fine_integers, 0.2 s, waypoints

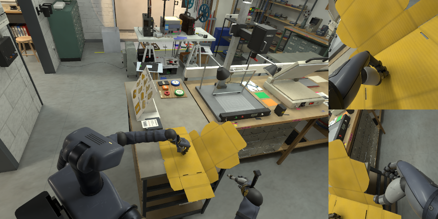R 645 -365 972, 30 80 -51, 71 -55 -44, 68, tips 15 5 124, 21 89 125, 4 89 125, -12 89 122, -28 90 109. L 639 -28 877, 1 0 -100, -87 48 -1, 0, tips 14 -48 121, 22 -49 125, 7 -49 125, -12 -51 122, -27 -53 110. Base. Camera -61 -377 1860, 61 48 -63, 66 -75 8
64491,-36455,97168,-20971,-7291,-8045,6849,1502,542,12424,2065,8884,12544,402,8899,12522,-1237,8870,12168,-2761,9042,10881,63942,-2812,87677,-15915,27009,-77,0,1427,-4794,12149,2172,-4872,12485,671,-4940,12460,-1246,-5100,12183,-2722,-5272,10959,0,0,0

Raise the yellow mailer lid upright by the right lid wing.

66338,-36973,97711,-20125,-5836,-8107,6282,1502,1031,12425,2087,8561,12543,402,8646,12522,-1239,8755,12168,-2764,8957,10941,63875,-2865,87261,-15923,27061,-6,15,2149,-8165,9863,1857,-2742,11247,509,-3879,11903,-1246,-5093,12184,-2710,-5270,10960,0,0,-1
